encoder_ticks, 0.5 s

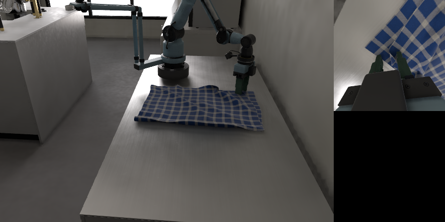R joints -12 28 143 0 90 3, 361 78 18, 0 -1 -100, 17 -99 1, 36. Camera 1011 -885 540, -67 56 -49, 64 77 0
1907,2367,3670,2044,3073,2077,36

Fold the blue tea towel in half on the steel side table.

1885,2362,3663,2045,3074,2099,36
